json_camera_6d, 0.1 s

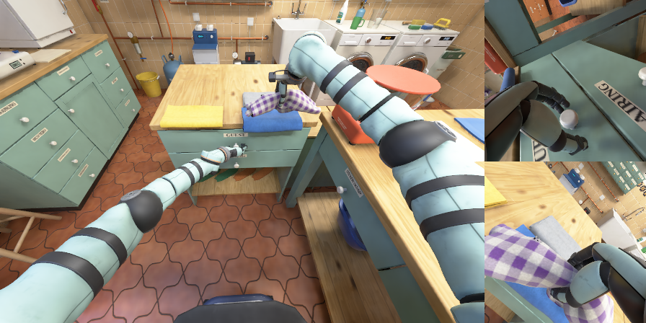R 133 -214 576, -2 64 77, -5 -77 64, 14, tips 12 26 104, 18 53 105, 4 54 105. L -32 -68 766, -6 -42 90, -100 4 -4, 50, tips 13 -8 105, 18 -70 105, 3 -70 105. Base. Head -3 34. Camera 1241, 1 -64 -77
{"right": {"position": [0.133, -0.214, 0.576], "rotation": [-0.999, 0.028, -0.045, -0.051, -0.766, 0.641], "gripper": 0.014, "thumb": [0.012, 0.026, 0.104], "index": [0.018, 0.053, 0.105], "middle": [0.004, 0.054, 0.105]}, "left": {"position": [-0.032, -0.068, 0.766], "rotation": [0.014, 0.906, 0.424, -0.998, 0.036, -0.045], "gripper": 0.050, "thumb": [0.013, -0.008, 0.105], "index": [0.018, -0.070, 0.105], "middle": [0.003, -0.070, 0.105]}, "base": [0.000, 0.000, 0.000], "head": [-0.052, 0.600]}

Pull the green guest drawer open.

{"right": {"position": [0.133, -0.214, 0.576], "rotation": [-0.999, 0.028, -0.045, -0.051, -0.765, 0.641], "gripper": 0.000, "thumb": [0.014, 0.039, 0.100], "index": [0.018, 0.044, 0.102], "middle": [0.004, 0.051, 0.104]}, "left": {"position": [-0.031, -0.069, 0.766], "rotation": [0.013, 0.906, 0.424, -0.998, 0.036, -0.046], "gripper": 0.045, "thumb": [0.013, -0.012, 0.104], "index": [0.018, -0.066, 0.105], "middle": [0.003, -0.067, 0.105]}, "base": [0.000, 0.000, 0.000], "head": [-0.052, 0.602]}
